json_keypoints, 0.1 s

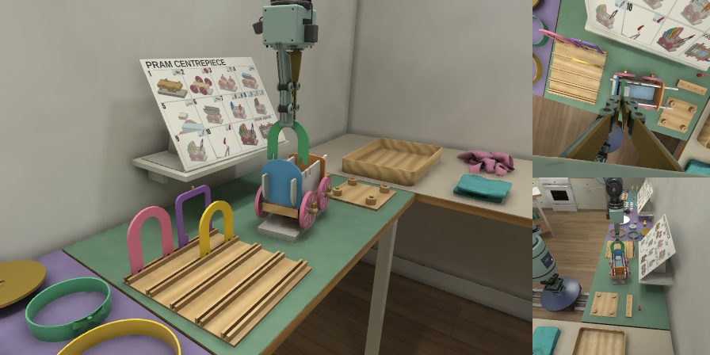R 779 15 306, -1 1 -100, 17 -98 -1, 5. Base. Camera 302 731 462, 57 -75 -34, -80 -61 0
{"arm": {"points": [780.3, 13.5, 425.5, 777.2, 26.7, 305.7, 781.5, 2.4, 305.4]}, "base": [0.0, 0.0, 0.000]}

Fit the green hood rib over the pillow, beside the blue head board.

{"arm": {"points": [781.8, 9.8, 409.5, 780.5, 19.0, 289.5, 783.8, -0.7, 289.6]}}
